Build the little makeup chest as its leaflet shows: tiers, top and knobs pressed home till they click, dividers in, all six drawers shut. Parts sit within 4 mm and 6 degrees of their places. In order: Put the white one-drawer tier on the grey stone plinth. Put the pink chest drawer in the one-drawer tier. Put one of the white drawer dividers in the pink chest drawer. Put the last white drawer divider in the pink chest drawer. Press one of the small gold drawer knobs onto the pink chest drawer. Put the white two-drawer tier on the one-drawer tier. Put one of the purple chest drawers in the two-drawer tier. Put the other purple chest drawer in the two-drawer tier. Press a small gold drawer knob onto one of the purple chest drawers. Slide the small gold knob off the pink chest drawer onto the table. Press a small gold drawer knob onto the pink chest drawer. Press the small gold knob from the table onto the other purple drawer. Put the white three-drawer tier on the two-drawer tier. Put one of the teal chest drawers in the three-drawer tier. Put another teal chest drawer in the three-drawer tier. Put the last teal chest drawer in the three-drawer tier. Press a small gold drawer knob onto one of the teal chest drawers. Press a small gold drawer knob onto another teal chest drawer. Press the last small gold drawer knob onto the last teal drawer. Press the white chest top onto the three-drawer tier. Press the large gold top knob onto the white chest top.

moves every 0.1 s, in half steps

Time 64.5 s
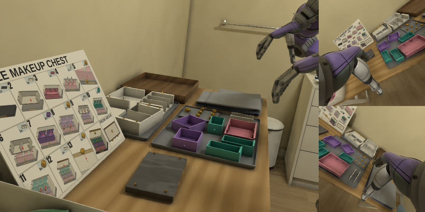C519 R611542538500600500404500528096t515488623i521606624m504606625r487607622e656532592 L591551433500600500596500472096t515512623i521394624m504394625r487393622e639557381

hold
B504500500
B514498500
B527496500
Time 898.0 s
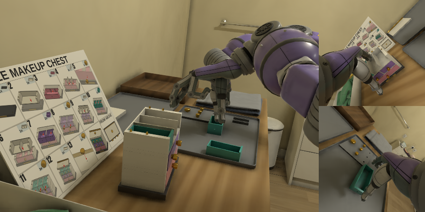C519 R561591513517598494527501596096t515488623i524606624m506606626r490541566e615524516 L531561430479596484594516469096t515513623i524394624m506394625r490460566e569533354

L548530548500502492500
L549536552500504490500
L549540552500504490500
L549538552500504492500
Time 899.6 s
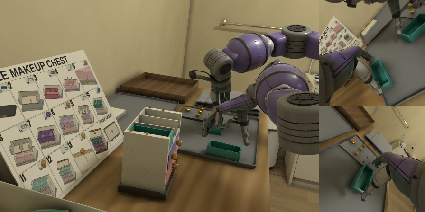C519 R561591513517598494527501596096t515488623i524606624m506606626r490541566e615524515 L557591461494599486593501463096t515513623i524394624m506394625r490460566e571547384

hold
hold
L500498500
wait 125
L502504500
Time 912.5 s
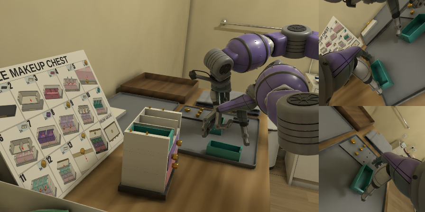C519 R561591513517598494526501596096t515488623i524606624m506606626r490541566e615524515 L557591461494599486593501463096t515513623i524394624m506394625r490460566e571548384

L502506500
L502510500
L500512498
L500514498500500498500
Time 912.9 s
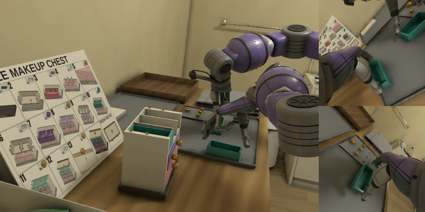C519 R561591513517598494526501596096t515488623i524606624m506606626r490541566e615524515 L557593461494599486593501463096t515513623i524394624m506394625r490460566e571549384

L500516500
L502516500
L502514500
L502514499
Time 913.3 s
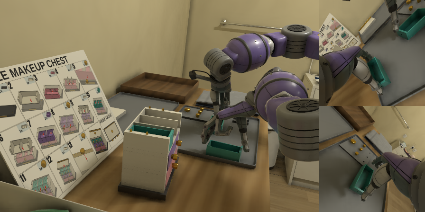C519 R561591513517598494526501596096t515488623i524606624m506606626r490541566e615524515 L558596461495599486593500463096t515513623i524394624m506394625r490460566e571551384

L500512498
L500510500
L500506500
L500504500
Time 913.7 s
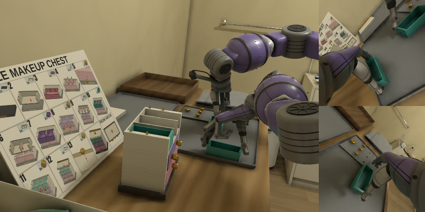C519 R561591513517598494526501596096t515488623i524606624m506606626r490541566e615524515 L558598461494599486593500463096t515513623i524394624m506394625r490460566e572552384

hold
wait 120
Lt500496501i500506501m500503500
Lt500493502i500508502m500505500
Li500506501
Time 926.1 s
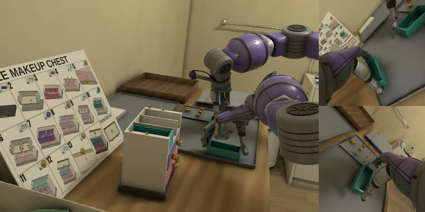C519 R561591513517598494526501596096t515488623i524606624m506606626r490541566e615524515 L558598461495599486593500463096t515511623i524398625m506396625r490460566e572552383

Lt500498501i500501501m500505500
Lt500496501i500502501m501500500
Lt500489503i500507502m500504501r500500499
Lt500480504i499512502m500507500r500500497
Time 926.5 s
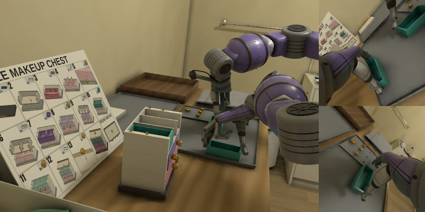C519 R561591513517598494526501596096t515488623i524606624m506606626r490541566e615524515 L558598461494599486593500463096t515511623i524397625m506398626r490460566e572552384

Lt500475504i499514502m500510500
Lm500510500r500500497
Lr500500497
Lm500510501
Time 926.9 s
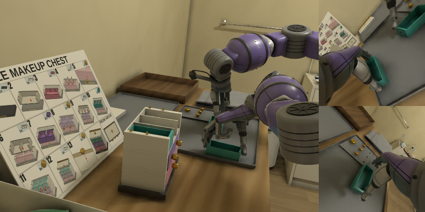C519 R561591513517598494526501596096t515488623i524606624m506606626r490541566e615524515 L558598461495599486593500463094t515507624i524399625m506399625r490460561e572552383

Lr500500497
Lt501480504r500499497
hold
hold
